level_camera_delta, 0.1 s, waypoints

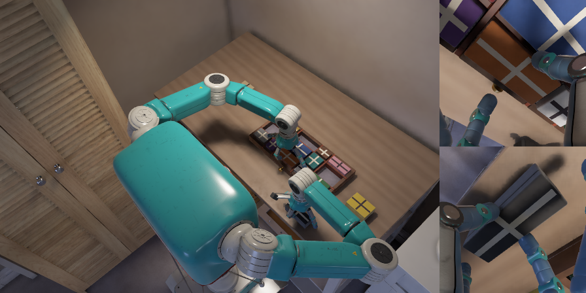R 126 1212 530, 0 100 0, 78 0 63, 29, tips 0 -25 122, 76 0 121, 0 17 123, -76 0 122. L 104 1187 764, 0 100 1, 79 0 61, 49, tips 0 31 123, 96 0 109, 0 -31 123, -96 0 109. Base. Camera 1261, -11 82 56, 99 13 0

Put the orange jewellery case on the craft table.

R500505500500500500487t500511496i500500500m500484492r500500500 L501507497500499499501t500500500i501500500m500500499r499500500 B500500500
